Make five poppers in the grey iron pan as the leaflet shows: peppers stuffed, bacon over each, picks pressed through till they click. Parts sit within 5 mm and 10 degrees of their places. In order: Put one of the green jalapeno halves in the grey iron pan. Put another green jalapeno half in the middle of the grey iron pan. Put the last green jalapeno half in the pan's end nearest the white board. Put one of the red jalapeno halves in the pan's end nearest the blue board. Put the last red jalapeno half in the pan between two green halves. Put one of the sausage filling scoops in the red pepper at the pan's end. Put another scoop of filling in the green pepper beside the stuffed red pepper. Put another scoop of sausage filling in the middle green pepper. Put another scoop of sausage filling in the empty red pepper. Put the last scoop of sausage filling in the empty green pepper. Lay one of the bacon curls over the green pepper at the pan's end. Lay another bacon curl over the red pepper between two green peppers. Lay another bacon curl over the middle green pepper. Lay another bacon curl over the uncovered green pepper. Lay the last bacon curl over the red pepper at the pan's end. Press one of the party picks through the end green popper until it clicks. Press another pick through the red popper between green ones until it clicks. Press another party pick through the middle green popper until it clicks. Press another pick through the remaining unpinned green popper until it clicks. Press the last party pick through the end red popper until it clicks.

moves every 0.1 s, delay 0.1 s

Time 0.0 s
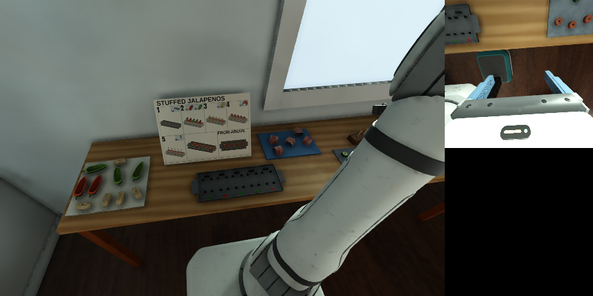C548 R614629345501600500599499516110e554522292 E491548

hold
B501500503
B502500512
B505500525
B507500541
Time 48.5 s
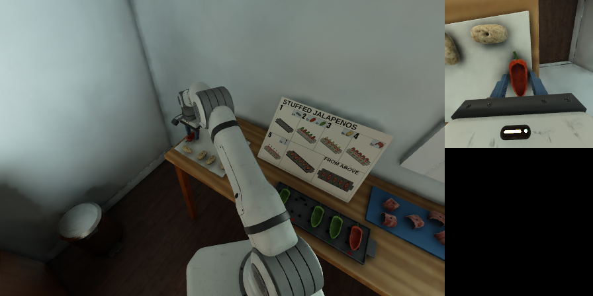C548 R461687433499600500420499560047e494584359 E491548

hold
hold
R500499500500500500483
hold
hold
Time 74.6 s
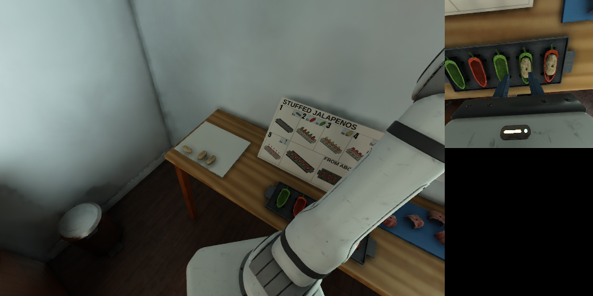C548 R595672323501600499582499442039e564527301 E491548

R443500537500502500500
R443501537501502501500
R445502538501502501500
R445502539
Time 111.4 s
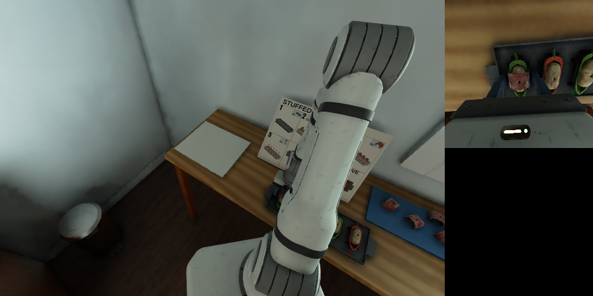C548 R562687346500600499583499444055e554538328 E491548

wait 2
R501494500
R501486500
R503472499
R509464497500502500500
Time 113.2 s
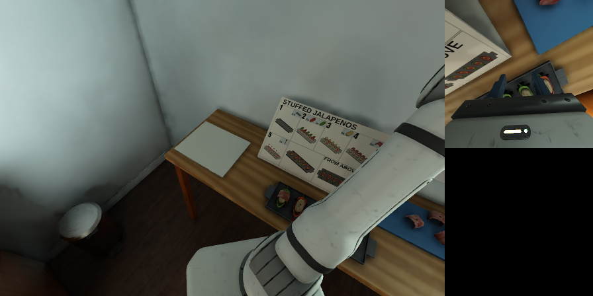C548 R630672333500600500546500411055e585539303 E491548

R563499486500514500500
R562500486500513499500
R562500486500513499500
R561500487499513499500
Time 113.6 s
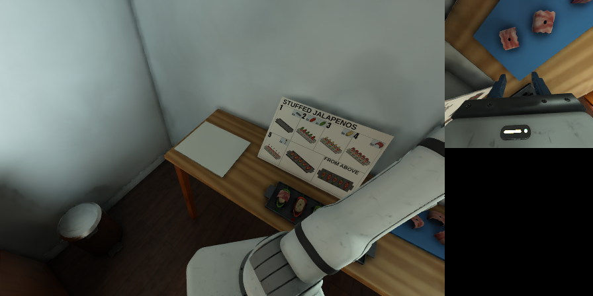C548 R660672326499600500525500403055e598548300 E491548

R552502489500511499500
R540504491500508499500
R524507494500505499500
R512510497500503500500
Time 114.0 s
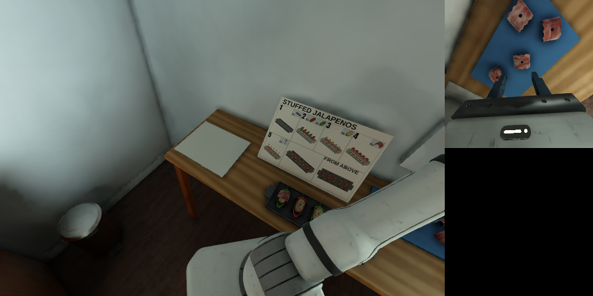C548 R676673322500600500514500401055e607558298 E491548

R504509499
R502506499
R501503500
hold
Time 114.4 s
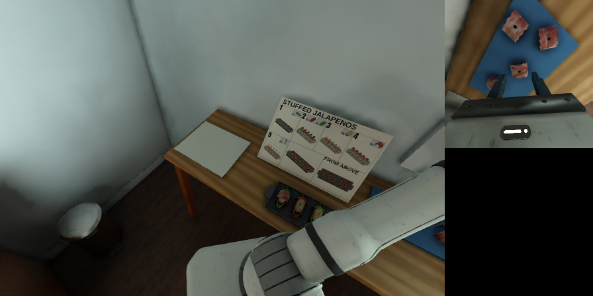C548 R678676322500600500512500401055e609560298 E491548

hold
hold
R500505500500498500500
R500511500500496500500
R500518500500496500500
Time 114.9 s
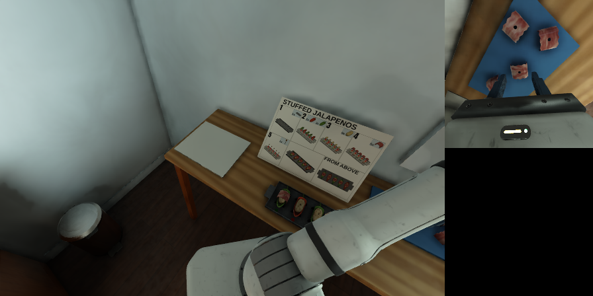C548 R678678322499600500515500401055e610561299 E491548

R501521500500497499500
R501519500
R501514500
R500508500
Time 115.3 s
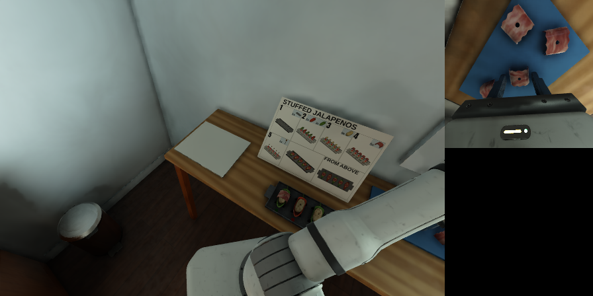C548 R679686322500600500517500402055e612566299 E491548

R500505500
R500503500
hold
hold
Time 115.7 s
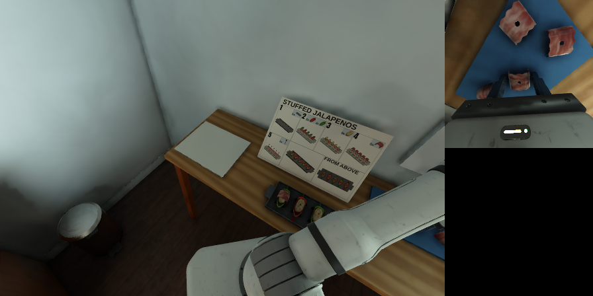C548 R679688322500600500517500402055e613566300 E491548

R500499500500500500484
hold
hold
hold
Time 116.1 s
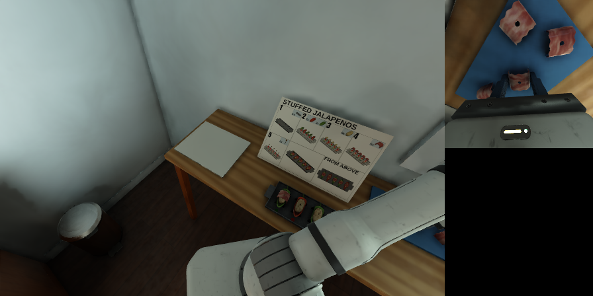C548 R679687322500600500517500402043e613566300 E491548

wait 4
R500494500
R500485500
R498471500
R491462501500498501500
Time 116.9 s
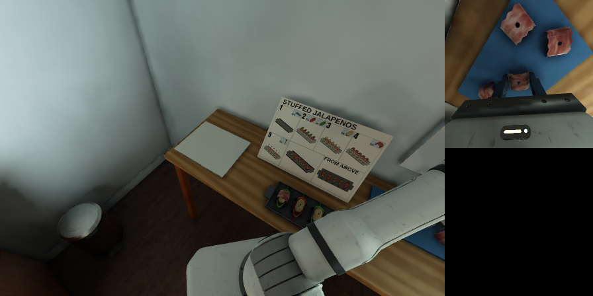C548 R678681322500600500517500402043e611563299 E491548

R472465504500494500500
R452477507500489500500
R440489509499487500500
R438496510499486501500
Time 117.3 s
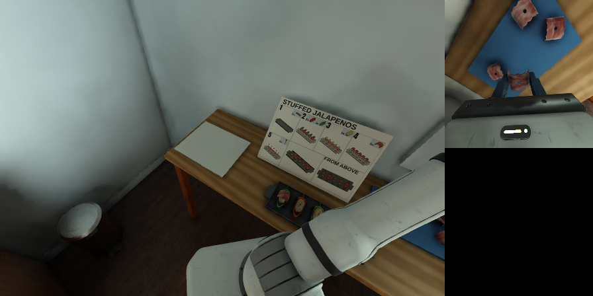C548 R665671324501600500528500404043e598548299 E491548

R437499510500485501500
R437499510500485501500
R435499510500486501500
R435499510500486501500
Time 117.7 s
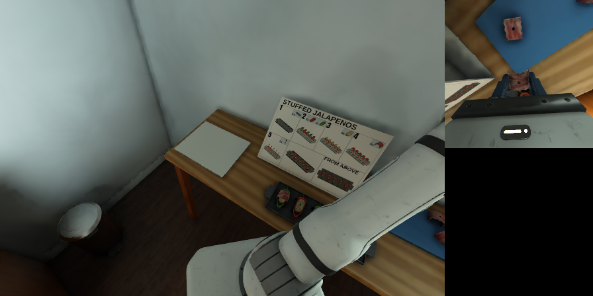C548 R639670328501600499547499412043e585538301 E491548

R434499508500485501500
R434500507500485501500
R436501508500486500500
R438501510500486500500
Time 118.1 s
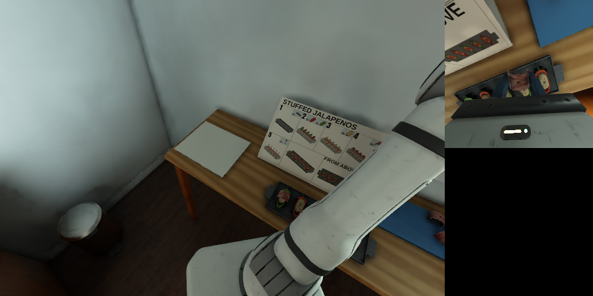C548 R608671332501600499567499425043e571531303 E491548

R438500510500486501500
R439500509501486501500
R447501508501488501500
R459503506500491501500
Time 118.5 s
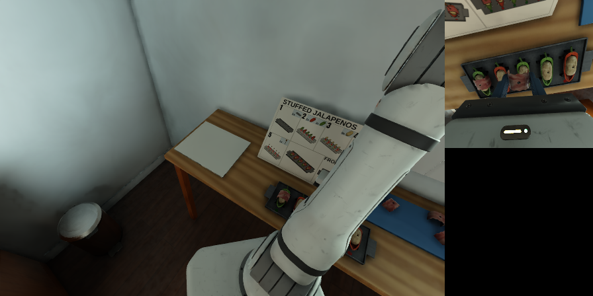C548 R586671335501600500579499438043e558527305 E491548

R475508504500494501500
R488511502
R496509502
R499506501
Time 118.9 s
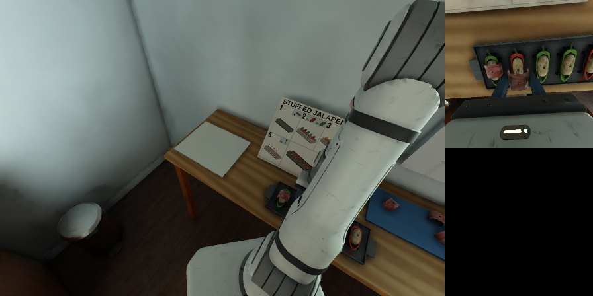C548 R576674336500600500583499444043e557529309 E491548

R500503500
hold
hold
hold
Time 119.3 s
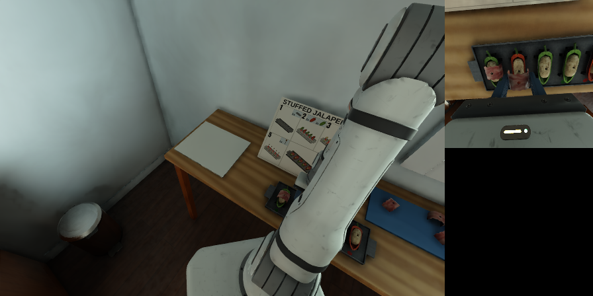C548 R576675336500600500583500444043e558529310 E491548

hold
R500504500
R500509500
R500511500
R500511500
R500510500
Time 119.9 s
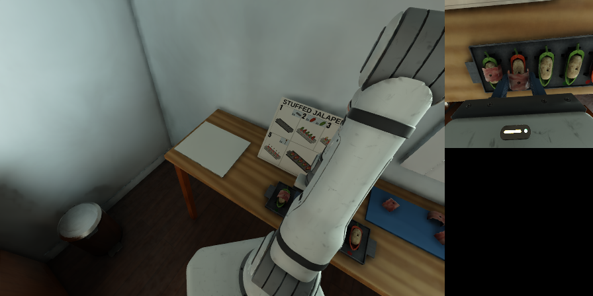C548 R576679336500600500583500444043e560532314 E491548

R500511501
R500511501
R500511501
R500510500
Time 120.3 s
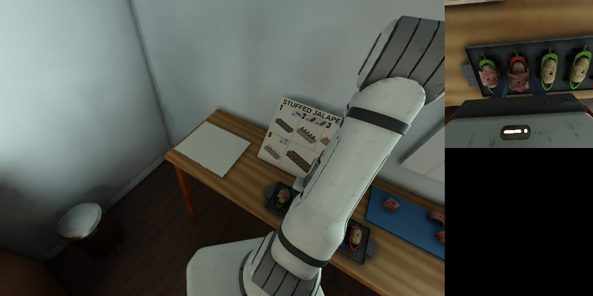C548 R576684337500600500583500444043e563535318 E491548

R501510500
R501508500
R500505500500500500515
R500502500500500500512
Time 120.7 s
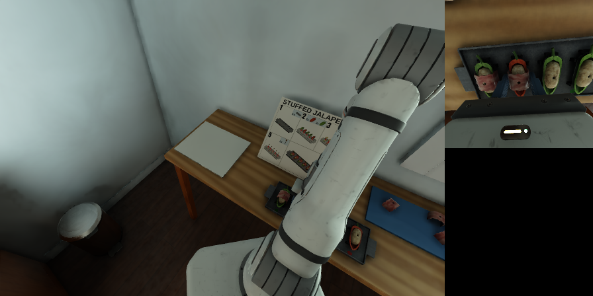C548 R576687337500600500583500444043e565537321 E491548

R500501500
hold
hold
hold
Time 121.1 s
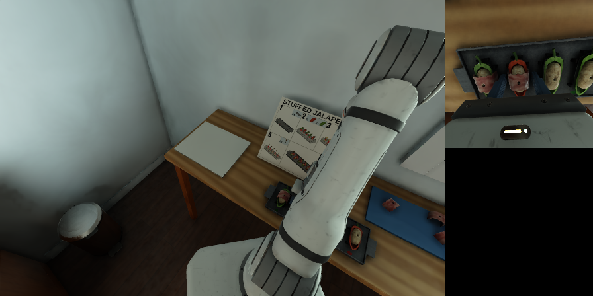C548 R576688337500600500583500444055e566538321 E491548

R500493500
R501485500
R504472500500499500500
R510464500500496500500
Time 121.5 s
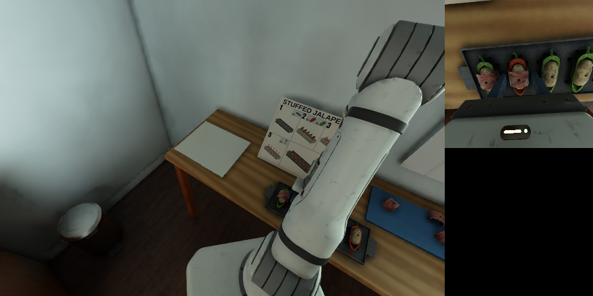C548 R577680337500600500584500445055e562533316 E491548

R529469501500490500500
R549481500500483500500
R563492501500479500500
R566498501500478500500
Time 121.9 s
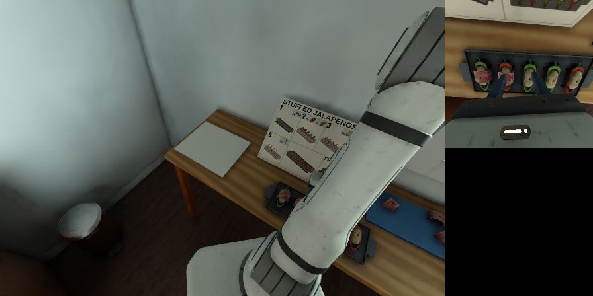C548 R598672337500600500594500467055e565530307 E491548

R565501500499477499500
R566502500499477499500
R565501501500477499500
R564500501500477500500
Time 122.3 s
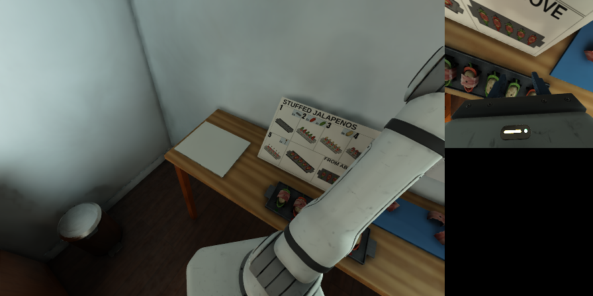C548 R625672337500600500600500500055e579537306 E491548

R563499502500477499500
R564499502500478499500
R564500502500478499500
R563501502500479499500
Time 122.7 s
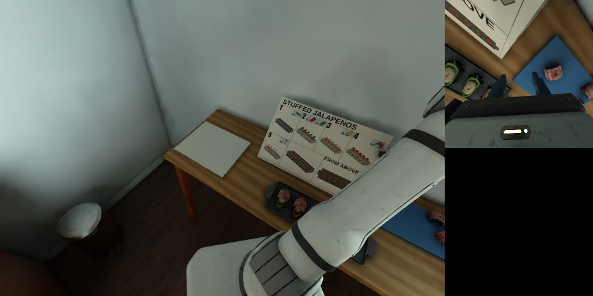C548 R651672338500600500595500532055e592546306 E491548

R553503501500482499500
R540505501500486499500
R523508500500491499500
R511510500
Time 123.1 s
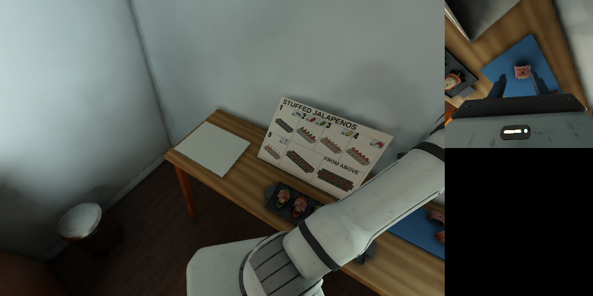C548 R666675338500600500588500548055e601555307 E491548

R504509500500499500500
R501506500
hold
hold
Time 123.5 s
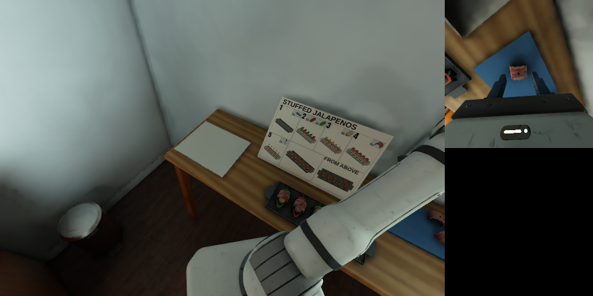C548 R666677338500600500588500548055e603557307 E491548

hold
R500505499500501500500
R499511498500502500500
R499518498
R499521498500501500500
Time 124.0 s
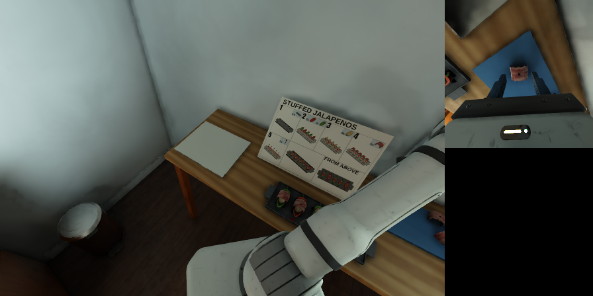C548 R666681338500600500588500547055e605559308 E491548

R500519499
R500513500
R500508501
R500505500
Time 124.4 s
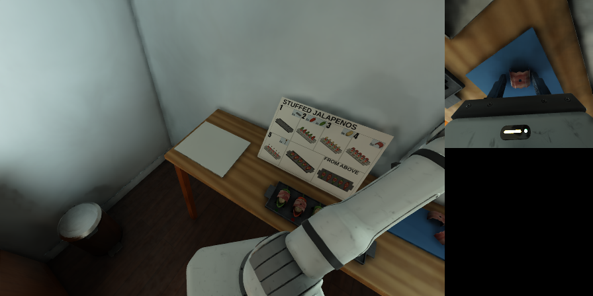C548 R666687338500600500589500546055e607563309 E491548

hold
hold
R500500500500500500484
hold
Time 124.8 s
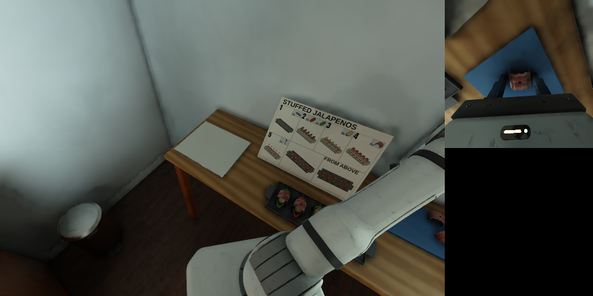C548 R666688337500600500589500546052e607563309 E491548

hold
hold
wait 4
R500493501
R499484501
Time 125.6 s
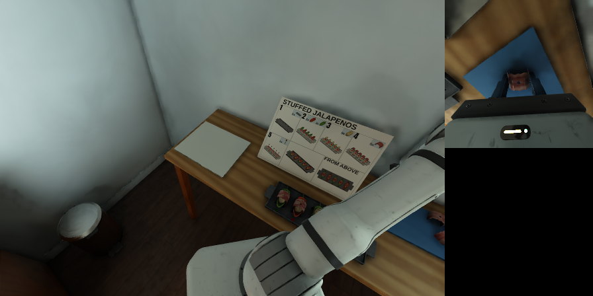C548 R666688338500600500589500546043e607563309 E491548

R497470499500501500500
R491460496500504500500
R474464486500511500500
R456476477500519500500
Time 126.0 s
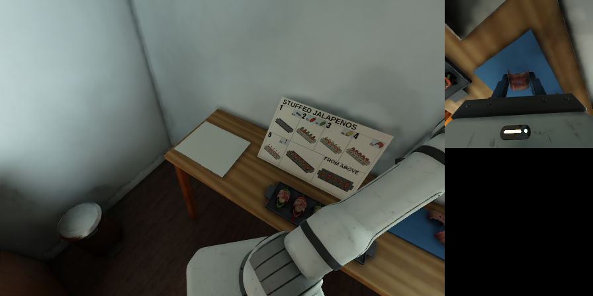C548 R661673335501600500592499540043e599552305 E491548

R444489474500524500500
R440496478500526501500
R437500485500526501500
R436501491500527501500
